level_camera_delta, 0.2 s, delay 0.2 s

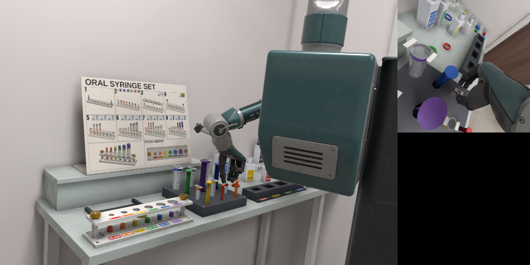R 134 327 1148, -1 100 -1, 74 1 67, 21, tips 15 29 124, 24 65 125, 6 65 125, -10 40 66, -21 39 60. Base. Camera 411, 1 15 99, 100 -10 0

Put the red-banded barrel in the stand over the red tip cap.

R500516499501500500501t499500500i500500500m500500501r500500500l500500500 B500500500
